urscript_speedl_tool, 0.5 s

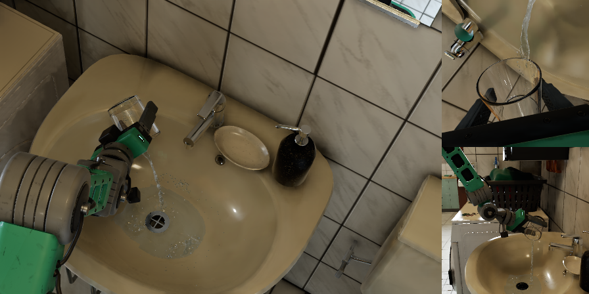R -51 1228 793, 19 43 88, -72 67 -17, 76. Camera 1316, 9 86 51, 99 -10 0

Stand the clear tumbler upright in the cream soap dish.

speedl(in_tool([-0.002, 0.000, -0.001, 0.00, 0.00, 0.93]), a=5)
rq_move(101)
